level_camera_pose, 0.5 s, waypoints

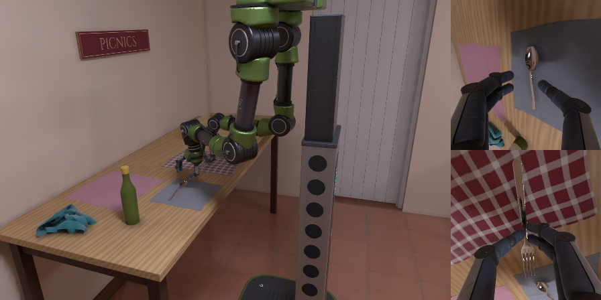R -112 670 1698, 0 100 0, 77 0 -63, 2, tips 0 -10 145, 12 9 146, -12 9 146. L -213 639 1461, -45 84 29, 75 54 -39, 39, tips 0 28 145, 12 -28 147, -12 -27 147. Base. Camera 726, -1 34 94, 100 3 0
R472667674500600500577500437002t500500500i500500500m500500500 L447660615455584529575554461039t500500500i500500500m500500500 B500500500

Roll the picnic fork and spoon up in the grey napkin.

R471667673500600500578500438000t500508497i500492497m500494497 L446659616461578549555562444039
